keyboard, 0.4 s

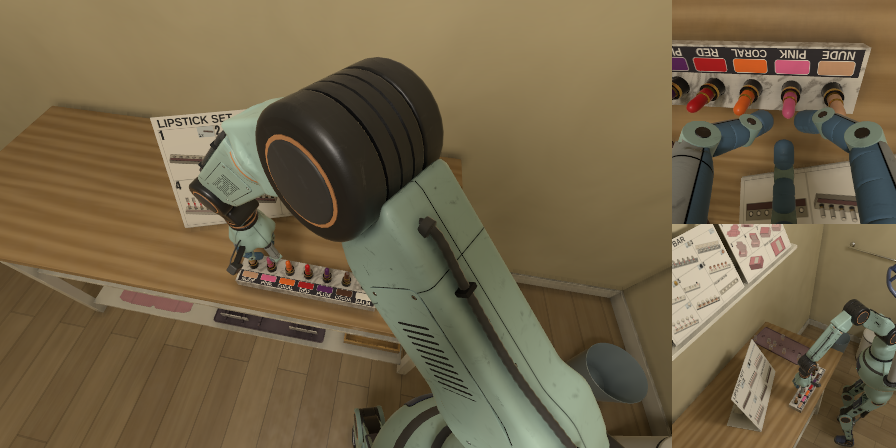R -160 637 351, 11 99 6, -75 5 66, 21, tips 0 -19 147, 16 9 146, -16 9 147. Base. Head -3 56. Camera 746, 0 83 56, 100 0 0

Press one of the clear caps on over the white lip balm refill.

> d39 r14 w11 j1 z6
